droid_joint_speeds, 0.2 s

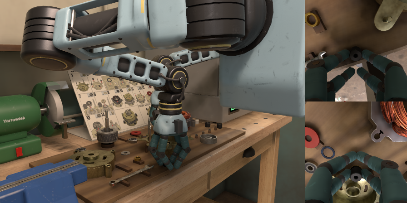R joints 87 38 -103 98 -94 76 9, 474 -139 56, 0 1 -100, -63 -78 0, 0, tips 19 -6 130, 19 8 130, -19 16 131, -19 -16 131. L joints 85 26 -110 125 -107 75 -9, 292 42 32, 0 0 -100, -36 -93 0, 19, tips 19 17 131, 19 -19 131, -19 -10 131, -19 9 131. Torso joints 765. Base. Camera -135 573 318, 67 -72 -18, -74 -68 0

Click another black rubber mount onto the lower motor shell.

[0.00, 0.00, 0.00, 0.00, 0.00, 0.00, 0.00, 1.00, 0.000, 0.000, 0.000, 0.000, 0.000, 0.000, 0.000, 0.000, 0.000, 0.000, 0.000, 0.000, 0.00, 0.00, 0.00, 0.00, 0.00, 0.00, 0.00, 0.83, 0.000, 0.000, 0.000, 0.000, 0.000, 0.000, 0.000, 0.014, 0.000, 0.000, -0.014, 0.000, 0.000, 0.000, 0.000, 0.00]
